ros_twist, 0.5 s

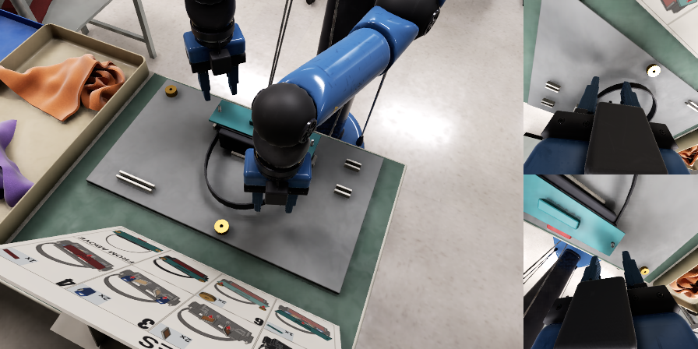R 450 -44 112, 0 0 -100, 79 -61 0, 42. L 579 167 78, 1 1 -100, 52 -85 0, 42. Base. Camera 825 291 632, -44 -27 -86, -56 83 3

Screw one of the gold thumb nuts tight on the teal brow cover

right_twist: {linear: {x: 0.003, y: -0.103, z: -0.007}, angular: {x: 0.00, y: -0.01, z: 0.71}}
right_gripper: {position: 0.042}
left_twist: {linear: {x: 0.120, y: -0.104, z: -0.034}, angular: {x: -0.01, y: 0.03, z: 0.26}}
left_gripper: {position: 0.042}
cmd_vel: {linear: {x: 0.000, y: 0.000}, angular: {z: 0.000}}
